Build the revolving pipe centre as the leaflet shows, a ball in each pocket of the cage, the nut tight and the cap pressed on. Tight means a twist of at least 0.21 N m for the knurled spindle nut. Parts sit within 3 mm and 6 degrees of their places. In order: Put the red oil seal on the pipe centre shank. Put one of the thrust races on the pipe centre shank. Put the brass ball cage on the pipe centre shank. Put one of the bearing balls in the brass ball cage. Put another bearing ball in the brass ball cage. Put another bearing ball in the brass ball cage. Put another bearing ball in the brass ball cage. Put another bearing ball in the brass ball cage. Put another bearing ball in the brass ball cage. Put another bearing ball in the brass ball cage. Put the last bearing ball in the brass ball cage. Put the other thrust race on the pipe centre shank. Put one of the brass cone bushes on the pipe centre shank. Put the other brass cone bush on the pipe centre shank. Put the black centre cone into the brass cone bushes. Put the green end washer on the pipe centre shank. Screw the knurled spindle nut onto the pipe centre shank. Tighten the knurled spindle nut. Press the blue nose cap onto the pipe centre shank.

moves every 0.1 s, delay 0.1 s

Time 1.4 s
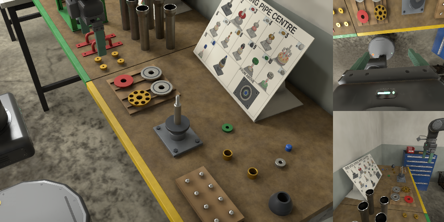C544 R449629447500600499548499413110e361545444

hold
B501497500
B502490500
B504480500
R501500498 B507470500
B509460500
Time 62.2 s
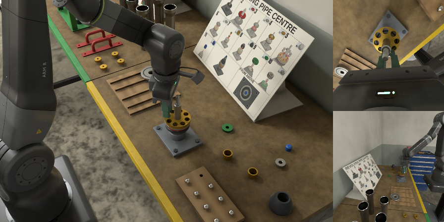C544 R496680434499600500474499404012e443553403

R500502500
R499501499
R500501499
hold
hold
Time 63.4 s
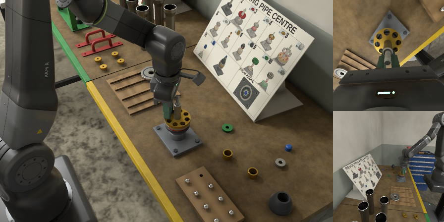C544 R497681434499600500474499404012e444553403

hold
hold
hold
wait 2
R497495500
R493490500500500500506
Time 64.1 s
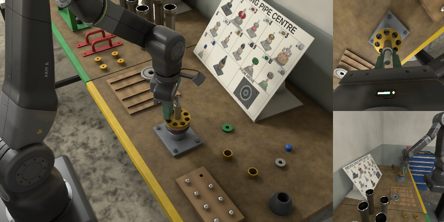C544 R497681434499600499474499404018e444553403

R485489498
R480491493500500500504
R488494484
R499497476
R508500474
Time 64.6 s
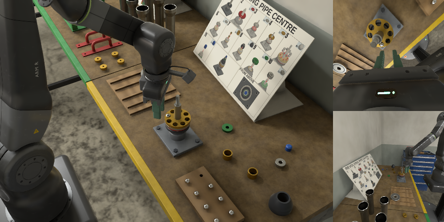C544 R491677428499600500474499404022e437550396

R513500476
R515500476500500500500
R515501475
R515501476
R515501477500500500505
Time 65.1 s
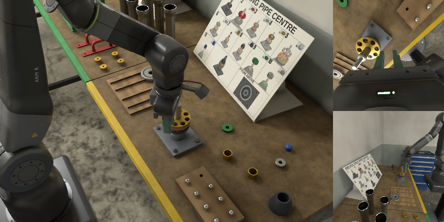C544 R498677416499600500474500404022e440550393

R516501478
R517502479
R516503479
R516503479
R516505479
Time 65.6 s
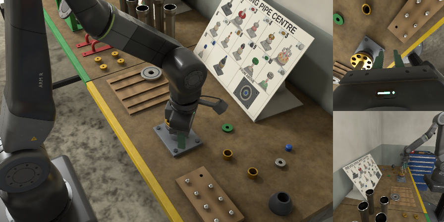C544 R508678404498600500474500404027e447551391

R516507479
R515509480
R514510480499500499503
R514511480
R514513481
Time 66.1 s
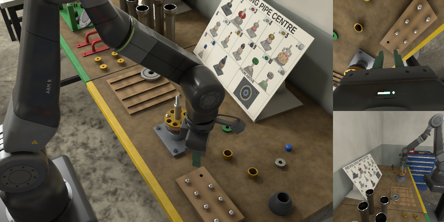C544 R517684392499600500474499404027e458555388

R514515482500500500500
R513517484500500500496
R509520488
R505522492
R502518496500500500506
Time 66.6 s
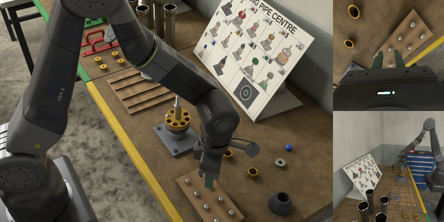C544 R524693385499600500474500404030e468559387

R501512499
R500507500
R499504500
hold
hold
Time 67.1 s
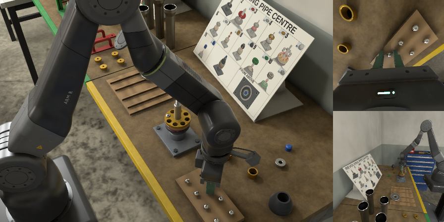C544 R524699384498600500474500404026e474563388

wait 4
R498499501
hold
R499499500
hold
R499500500500500500503
R499499499
R500499498500500499481
hold
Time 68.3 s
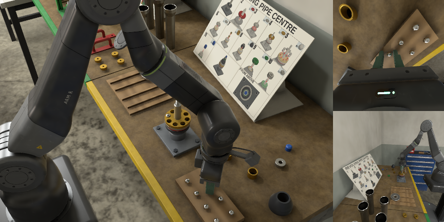C544 R524698384499600500474500404026e473563388

R499499500500500500500
R499499500
hold
hold
hold
R499499500500500500504
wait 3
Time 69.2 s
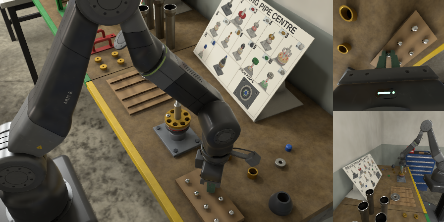C544 R525699384499600500474500404012e474563388

hold
R499500500
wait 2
R499494500
R499487500
R499481501
R498479505
R496480511
R495482516
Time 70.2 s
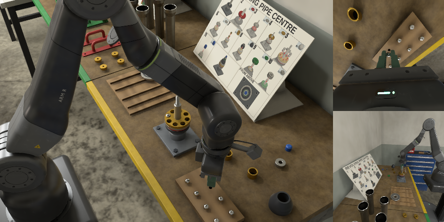C544 R524692385499600500474500404012e468560387

R494484519
R494485520
R495486522
R495487522
R495489522
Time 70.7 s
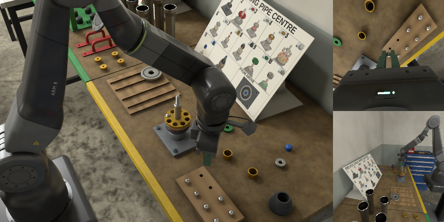C544 R522683395499600500474499404012e460556390

R495490523
R495491524
R495493524
R495495524
R495497525
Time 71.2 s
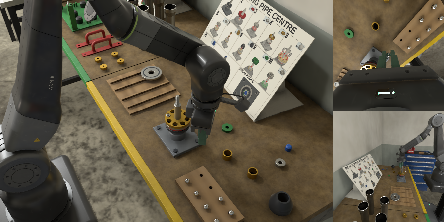C544 R519678408499600500474499404012e455554394

R495498525
R494498525
R492498524
R490499522
R487501520
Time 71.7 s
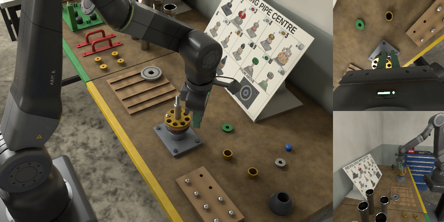C544 R516677422499600500474499404012e453555399

R486503518
R490506512
R495508504
R498507500
R499503500
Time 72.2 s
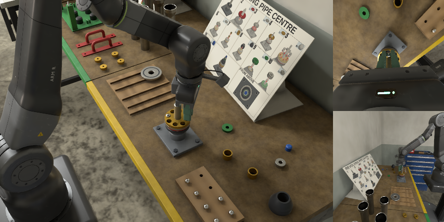C544 R511680430499600500474499404012e451555403

hold
hold
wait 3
R500499498
hold
hold
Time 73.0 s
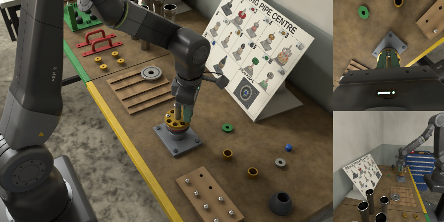C544 R511680430499600500474500404012e452556403

R499500500
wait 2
R498501501
R497502502
hold
R498501500
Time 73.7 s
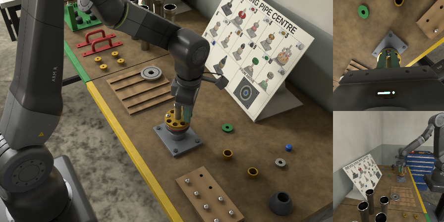C544 R510681430499600500474500404012e452556404

hold
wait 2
R500499499500500500514
R500499499500500500506
hold
hold
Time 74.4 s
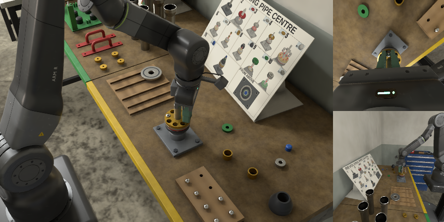C544 R510681430499600500474500404013e452556404

hold
hold
hold
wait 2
R500494499
R502489498500500500505
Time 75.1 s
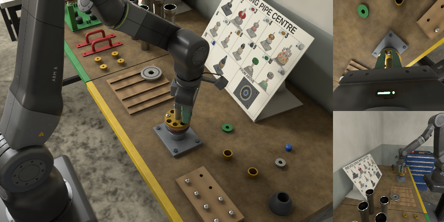C544 R510681430499600500474499404018e452556404

R507488491
R511491484500499500504
R509496478500495500500
R504500474500490500500
R499502473500487499500
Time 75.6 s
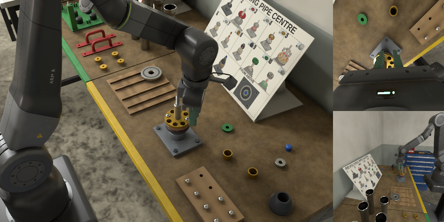C544 R515677423498600500479500402023e452555400

R496502475500485499500
R495501476500484500500
R495502476499484500503
R495504477499485500500
R495506477500485500500
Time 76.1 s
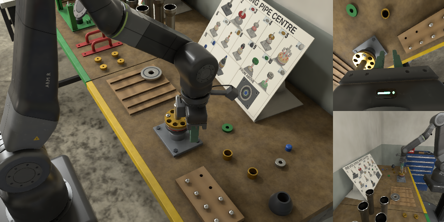C544 R513679409499600499508500400022e451553394

R495508476500485500500
R494509476500485500500
R494511476500486500500
R495513476500487499500
R495515478499488499500
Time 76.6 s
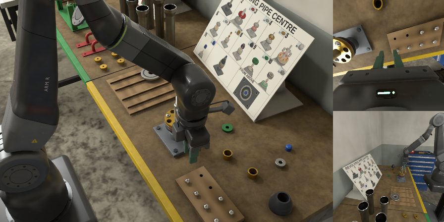C544 R511684396499600500535500406025e453553390

R495517481499489500500
R495520487500492500500
R497521492500495500500
R498519496
R499515499
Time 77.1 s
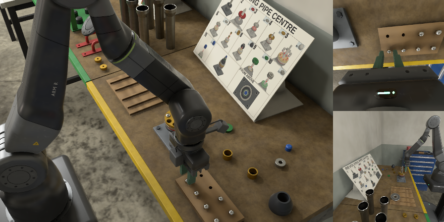C544 R509695388499600499550500413025e461556389

R499509500
R499505500
hold
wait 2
R500499500500500500482
hold
